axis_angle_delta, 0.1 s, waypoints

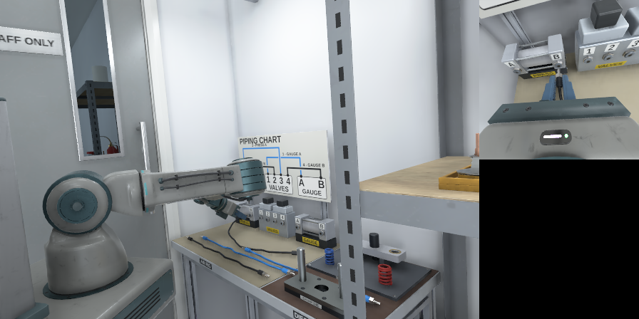R 730 -111 62, 69 -41 -59, -57 -81 -11, 13. Base. Camera -398 -489 389, 95 31 -8, 30 -95 -8

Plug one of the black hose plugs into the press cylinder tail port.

position: 1.0 -0.6 0.1; rotation: 0.59 0.66 0.46 0.3; gripper: 0.0
base: 0.0 0.0 0.0
